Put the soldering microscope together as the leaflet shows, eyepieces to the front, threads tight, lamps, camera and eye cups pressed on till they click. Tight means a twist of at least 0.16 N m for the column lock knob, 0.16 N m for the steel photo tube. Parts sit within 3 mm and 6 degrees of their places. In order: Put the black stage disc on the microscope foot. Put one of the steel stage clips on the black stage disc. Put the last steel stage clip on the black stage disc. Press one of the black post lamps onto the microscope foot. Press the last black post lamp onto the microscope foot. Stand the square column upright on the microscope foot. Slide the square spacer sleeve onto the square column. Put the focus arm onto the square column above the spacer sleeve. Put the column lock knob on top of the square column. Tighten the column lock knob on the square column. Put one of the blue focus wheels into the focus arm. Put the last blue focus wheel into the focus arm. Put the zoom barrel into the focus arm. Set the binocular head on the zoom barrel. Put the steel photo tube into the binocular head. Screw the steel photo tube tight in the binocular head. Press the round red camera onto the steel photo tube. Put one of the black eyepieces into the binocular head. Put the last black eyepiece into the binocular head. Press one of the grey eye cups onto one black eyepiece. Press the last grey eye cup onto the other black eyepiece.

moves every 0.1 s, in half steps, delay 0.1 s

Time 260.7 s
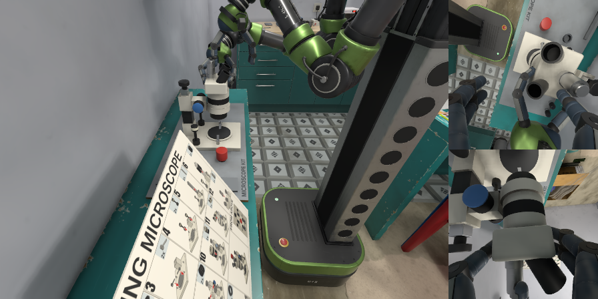C538 R493567431494557418600502494065t500459645i512541646m488541646e599550473 L506551433500600501402500482106t500560647i512437647m488438647e568547383

L504500467t500508498
L496500469t500509498
L489500472t500510498
L483502477t500511497
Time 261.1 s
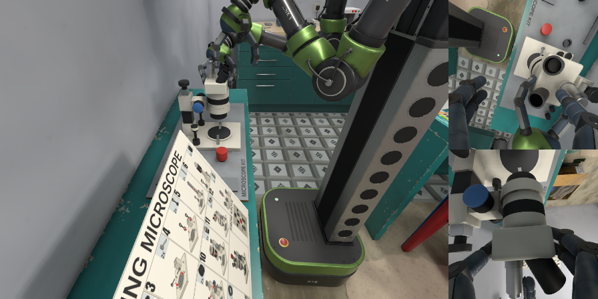C538 R492567431494557418600502494065t500459645i512541646m488541646e598550473 L508551428500600501402500482104t500559647i512437647m488438647e570548380

L478502482t500513496
L472502487t500516496
L469502495t500517496
L472500507t500515496
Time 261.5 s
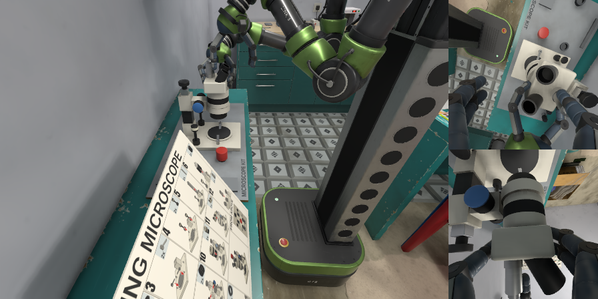C538 R492567432493557418600501493065t500458644i512541646m488541646e598550473 L505552425500600500402500480108t500562646i512437647m488438647e570548379

L478500515t500511496
L484500518t500505498
L492500520t500499500
L495500518t500496501
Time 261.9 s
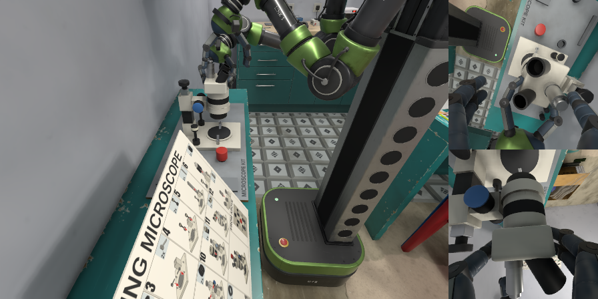C538 R492567432493557418600502493065t500458644i512541646m488541646e599550473 L501552428500600500402500480121t500575642i512437647m488438647e567547381

L498500519t500494502
L501500520t500492502
L507498519t500491503
L513498518t500490503
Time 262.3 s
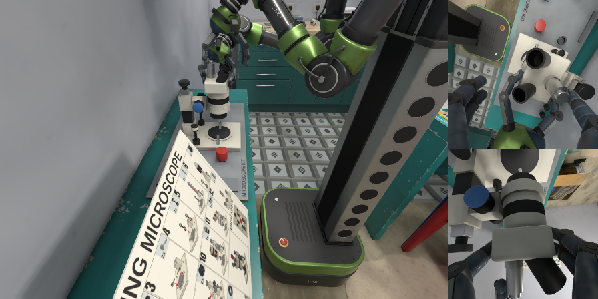C538 R493567432493557418600502493065t500458644i512541646m488541646e599550473 L500552431500600500402500480118t500572643i512437647m488438647e566546383

L520500515t500490503
L525500510t500489503
L530500503t500488503
L531500494t500487504
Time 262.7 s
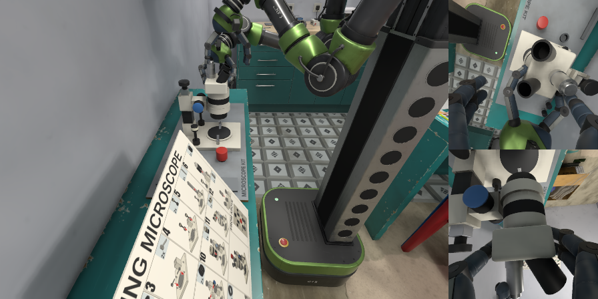C538 R493567432494557418600502494065t500459644i512541646m488541646e599550473 L502552433500600500402500481114t500569644i512437647m488438647e566546384

L529502486t500488503
L523502478
L517502474
L509500473t500501500
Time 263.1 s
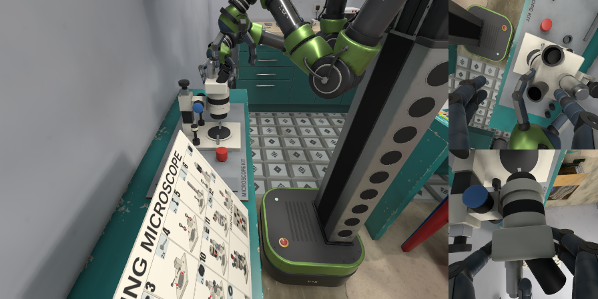C538 R493567431494557418600502494065t500459644i512541646m488541646e599550473 L507552432500600500402500481102t500556647i512437647m488438647e569547382

L503500474t500504499
L497500475t500506499
L491500476t500507499
L483500479t500509498
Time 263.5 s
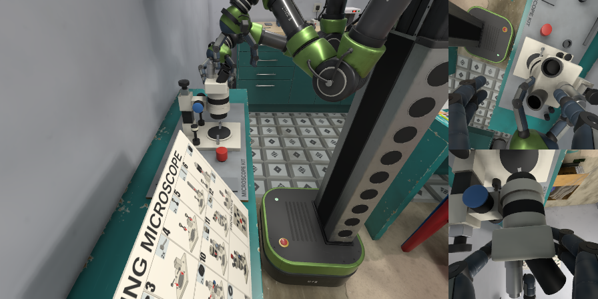C538 R493567431494557418600502494065t500459644i512541646m488541646e599550473 L507552428500600500402500481101t500556647i512437647m488438647e570548380

L479500483t500511498
L473502491t500513497
L472502498t500515496
L475502508t500515496
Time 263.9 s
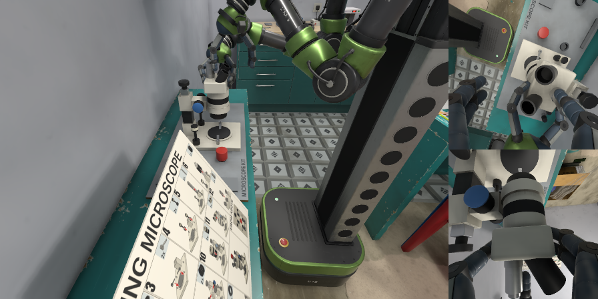C538 R492567432493557418600501493065t500458644i512541646m488541646e598550473 L505552425500600500402500480103t500557647i512437647m488438647e570548379

L478500515t500514496
L483500519t500510497
L489498519t500504499
L487498510t500499501
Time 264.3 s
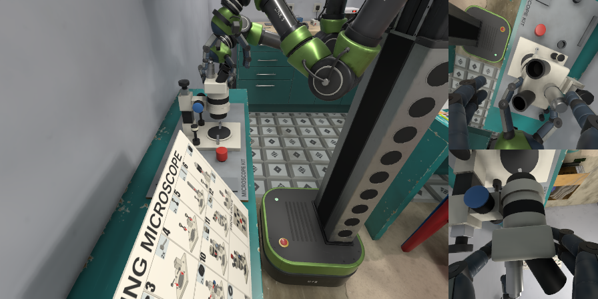C538 R492567432493557418600502493065t500459644i512541646m488541646e599550473 L501552427500600500402500480119t500573643i512437647m488438647e568547381

L481496502t500496501
L481484498t500494502
L486472498t500493502
L493472499t500494502
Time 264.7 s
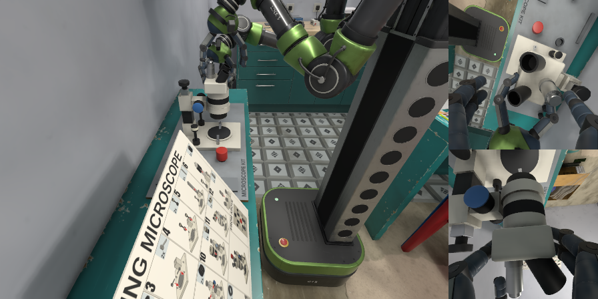C538 R493567432493557418600502493065t500459644i512541646m488541646e599550473 L498551428500600500402500480115t500569644i512437647m488438647e565546382

hold
hold
L501496497
hold
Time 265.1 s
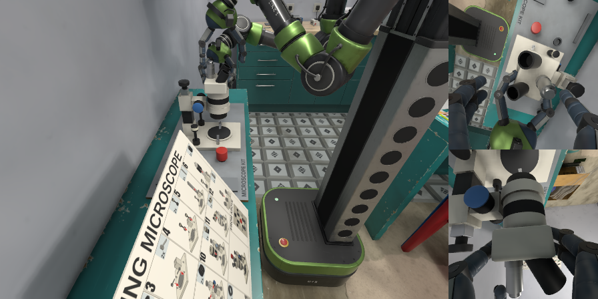C538 R493567432493557418600502493065t500458644i512541646m488541646e599550473 L498548428500600500402500480110t500565646i512437647m488438647e564546384

hold
L495498498t500496500i500504500m500504500
L488498497t500489500i500511500m500511500
L476498496t500489500i500511500m500511500
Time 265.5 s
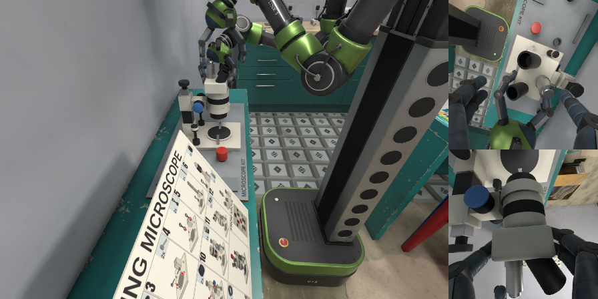C538 R493567432493557418600502493065t500458644i512541646m488541646e599550473 L497548428500600500402500480106t500562646i512439647m488440647e563546384

L468498493t500489500i500511500m500511500
L463498491t500489500i500511500m500511500
L463498491t500489500i500511500m500512500
L467500491t500489500i500512500m500512500
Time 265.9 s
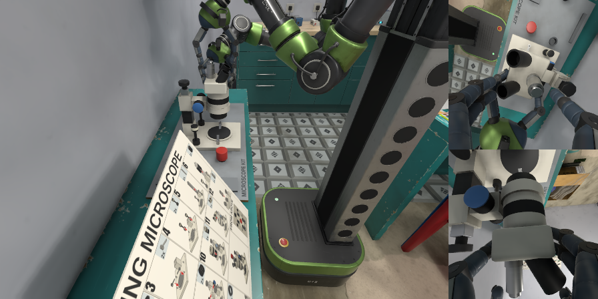C538 R493567432493557418600502493065t500459644i512541646m488541646e599550473 L492548427500600500402500480077t500548646i512453647m488454647e561545385

L474498492498496501500t500489500i500512500m500512500
L484498494498476501500t500488500i500512500m500512500
L492498497498452501500t500488500i500512500m500512500
L497500499500434500500t500498500i500502500m500502500
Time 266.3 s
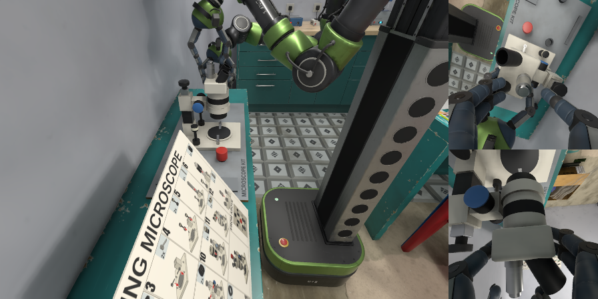C538 R493567432493557418600502493065t500459644i512541646m488541646e599550473 L488548426500600500403500474049t500534646i512467647m488468647e558544386

L500500500500428500500t500494499i500506499m500505499
L502504499501446502500t500498500i500501500m500501500
L502508499t500493498i500505499m500506499
L501516497t500497500i500503500m500502500
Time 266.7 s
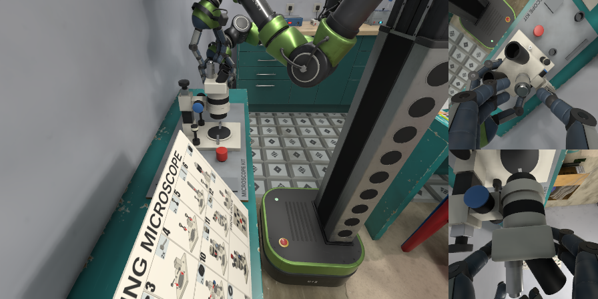C538 R493567432493557418600502493065t500459644i512541646m488541646e599550473 L488548426500600500417500444038t500528645i512472647m488473647e555542389

L501518497500496500500t500496499i500503499m500503499
L501518497t500500501i500501501m500500501
L502514499
hold
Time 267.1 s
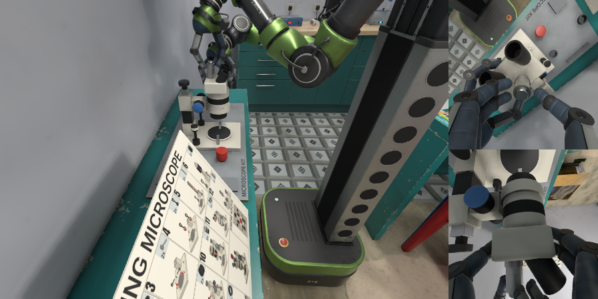C538 R493567432493557418600502493065t500459644i512541646m488541646e599550473 L487551426500600500419500441033t500525645i512475647m488475647e556542389

hold
hold
hold
hold
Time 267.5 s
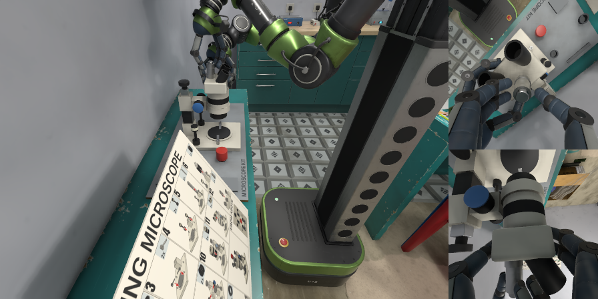C538 R493567432493557418600502493065t500458644i512541646m488541646e599550473 L487552426500600500419500441034t500526646i512475647m488475647e556542389

Lt500495500i500506500m500506500
Lt500488500i500513500m500513500
Lt500488500i500514500m500513500
Lt500497499i500504499m500504499
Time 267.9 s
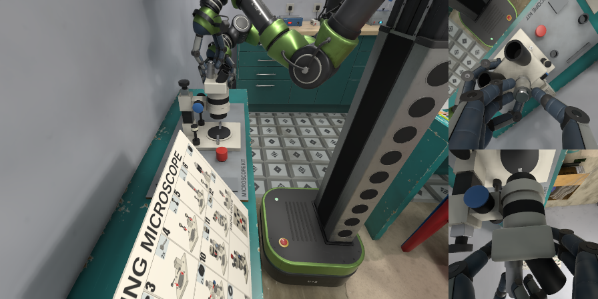C538 R493567432493557418600502493065t500459644i512541646m488541646e599550473 L488552426500600500419500441020t500519646i512482648m488482647e556542389

Lt500491496i500507496m500506497
Lt500484492i500512493m500511494
L502498499500502500500t500481491i500515493m500514494
L502498499500518500500
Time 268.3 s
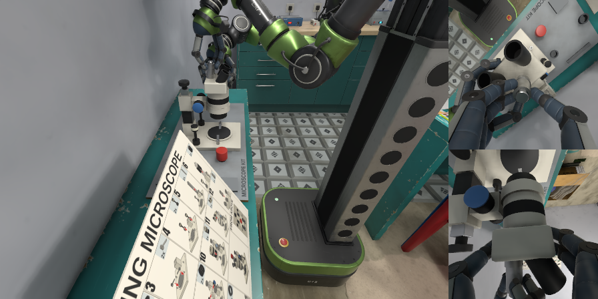C538 R493567432493557418600502493065t500459644i512541646m488541646e599550473 L487552426500600500419500441016t500517645i512483646m488484646e556542388

L502496499500538500500t500482492i500515494
L502496499500554500500
L502496499500560500500
L502496499500562500500
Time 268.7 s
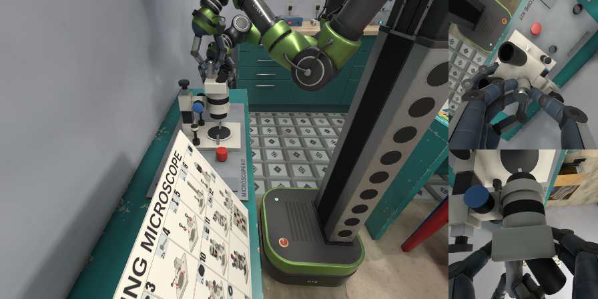C538 R493567432493557418600502493065t500459644i512541646m488541646e599550473 L487552426500600500409500458016t500517645i512483646m488484646e558543387

L504496498501560502500
L504496498501544502500
L504496498501526502500
hold
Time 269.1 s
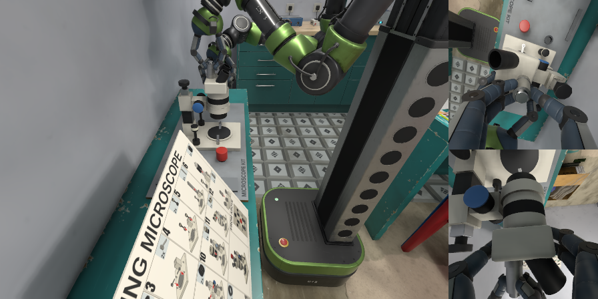C538 R493567432493557418600502493065t500459644i512541646m488541646e599550473 L487552426500600500401500486016t500517645i512484646m488484646e560545384

hold
hold
hold
hold
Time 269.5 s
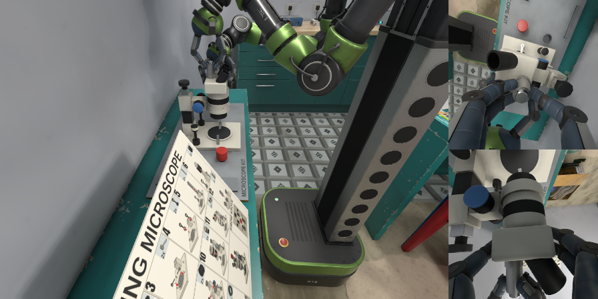C538 R493567432493557418600502493065t500459644i512541646m488541646e599550473 L488552426500600500401500489016t500517645i512484646m488484646e560545383

L502496499500524500500
L502496499500548500500
L502496499500568500500
L502496499500572500500
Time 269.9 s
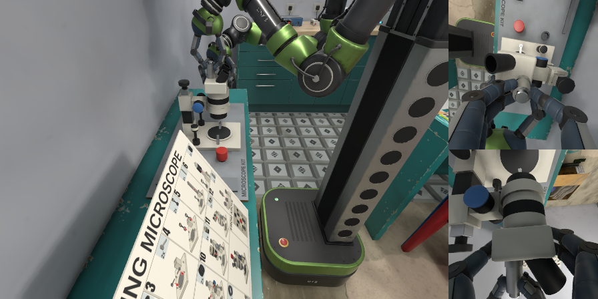C538 R493567432493557418600502493065t500459644i512541646m488541646e599550473 L488552426500600500400500504016t500517645i512484646m488484646e561545383

L502496499501554502500
hold
hold
hold
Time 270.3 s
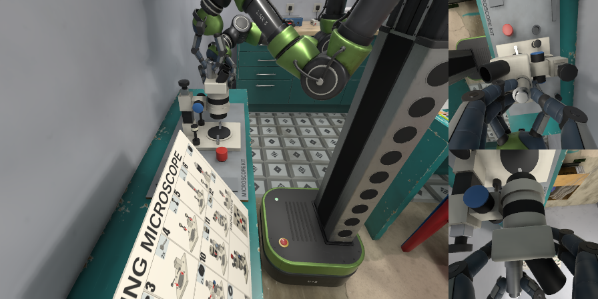C538 R493567432493557418600502493065t500459644i512541646m488541646e599550473 L488552426500600500405500531016t500517645i512483646m488484646e562546380

L502496499500502500500
hold
hold
hold
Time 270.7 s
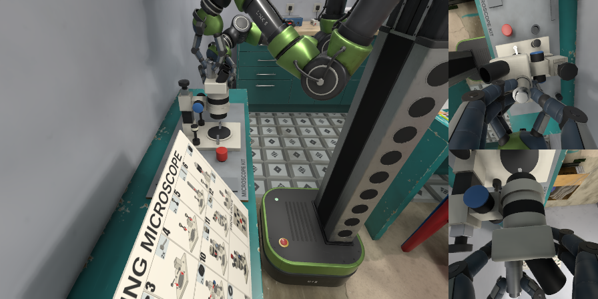C538 R493567432494557418600502493065t500459644i512541646m488541646e599550473 L488552426500600500405500532016t500517645i512483646m488484646e562546380

Lt500486495i500512496m500511496
Lt500495499i500504499m500504499
Lt500501500i500499500m500499500
Lt500502500i500498500m500498500
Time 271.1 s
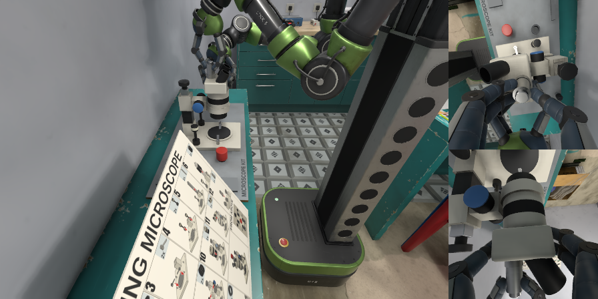C538 R493567432493557418600502493065t500459644i512541646m488541646e599550473 L488552426500600500405500532017t500518645i512483647m488484647e562546380

Lt500503500i500497500m500497500
Lt500504500i500496500m500496500
Lt500506500i500494500m500493500
hold
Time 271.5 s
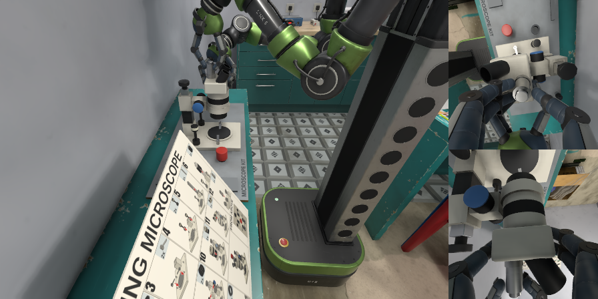C538 R493567432493557418600502493065t500459644i512541646m488541646e599550473 L488552426500600500405500532025t500522645i512479647m488480647e562546380

hold
Lm500499500
hold
hold
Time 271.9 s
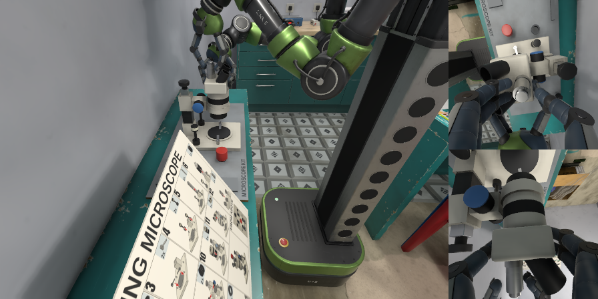C538 R493567432493557418600502493065t500459644i512541646m488541646e599550473 L488552426500600500405500532033t500526645i512475647m488475647e562546380

L502500499500494500500
L502500499500464500500
L502500499500430500500
L502498499500404500500
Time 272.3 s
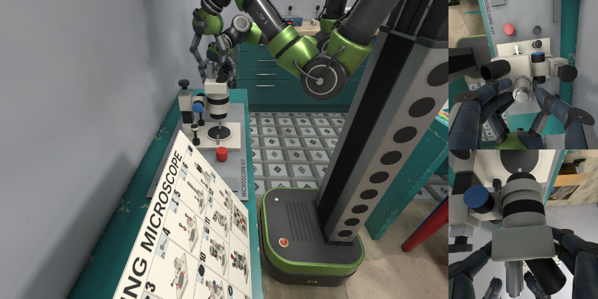C538 R493567432493557418600502493065t500459644i512541646m488541646e599550473 L488552426500600500403500523034t500526645i512475647m488475647e562546380

L502498499500390500500
L500498500500386500500
L500498500499390503500
L500498500499418503500
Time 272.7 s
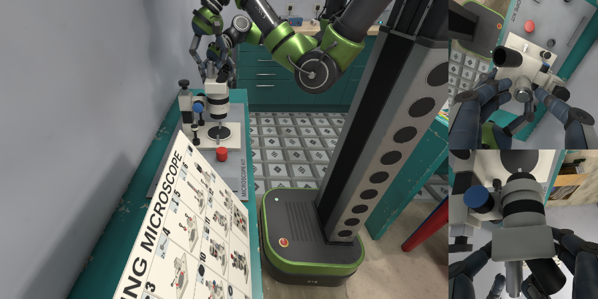C538 R493567432493557418600502493065t500459644i512541646m488541646e599550473 L488552426501600500406501466034t500526645i512475647m488475647e559544385

L501498497
L501498497500480500500
hold
hold
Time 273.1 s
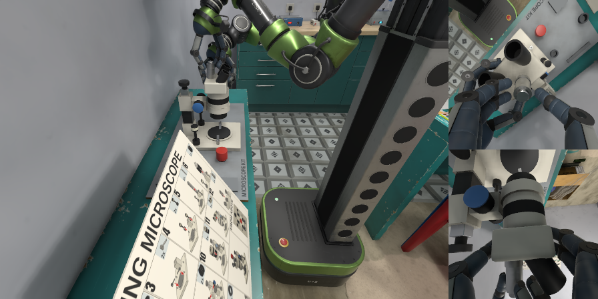C538 R493567432494557418600502493065t500459644i512541646m488541646e599550473 L488552426500600500419500441034t500526645i512475647m488475647e557543388

hold
Lt500496500i500505500m500505500
Lt500488500i500513500m500513500
Lm500513500
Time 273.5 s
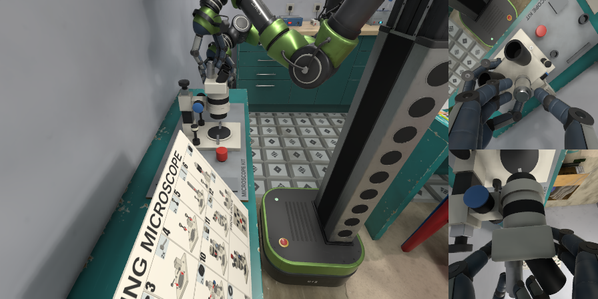C538 R493567432494557418600502493065t500459644i512541646m488541646e599550473 L488552426500600500419500441029t500524645i512477647m488478647e556542389

Lt500494500i500505499m500502499
Lt500496498i500504498m500503498
Lt500488494i500509495m500508495
Lt500482491i500515493m500514494
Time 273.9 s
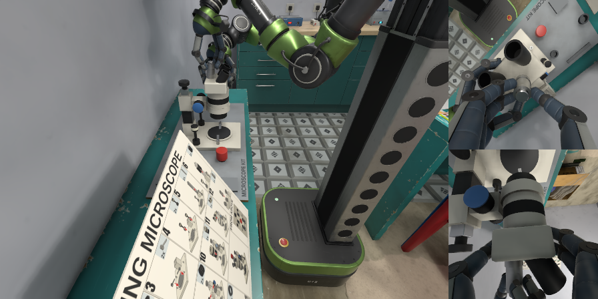C538 R493567432494557418600502493065t500459644i512541646m488541646e599550473 L488552426500600500419500441018t500518646i512482647m488483647e556542389

Li500514494m500513495
L502498499500502500500i500515495m500513496
L502496499500520500500
L502496499500538500500t500483493
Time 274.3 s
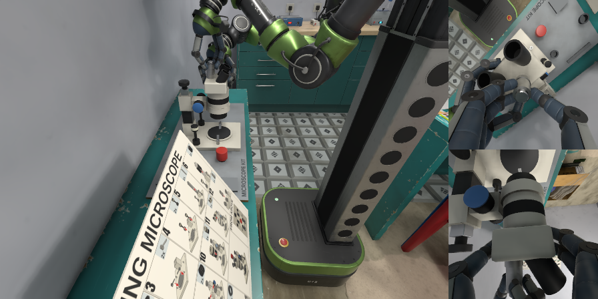C538 R493567432494557418600502493065t500459644i512541646m488541646e599550473 L487552426500600500419500441016t500517644i512483646m488485646e556542388

L502496499500554500500m500513495
L502496499500560500500
L502496499501562502500
L502496499501560502500
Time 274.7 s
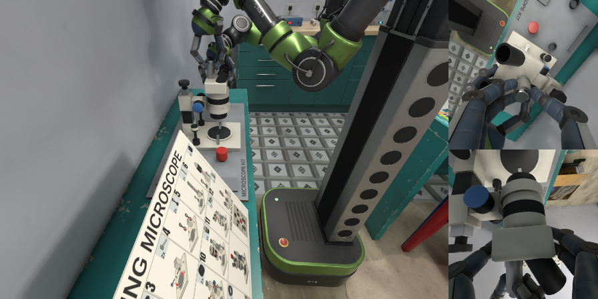C538 R493567432494557418600502493065t500459644i512541646m488541646e599550473 L487552426501600500406501466016t500517645i512483647m488485646e558544386

L502496499501544502500
hold
hold
hold
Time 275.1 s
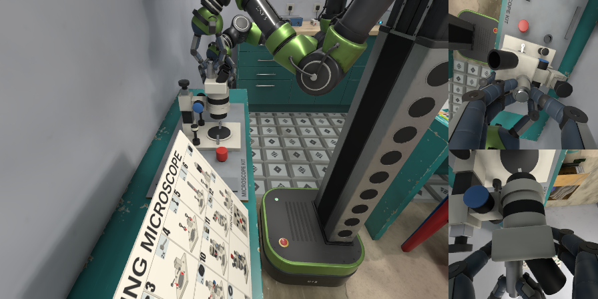C538 R493567432494557418600502493065t500459644i512541646m488541646e599550473 L487552426500600500401500488016t500517645i512483647m488485646e560545384

hold
hold
hold
hold
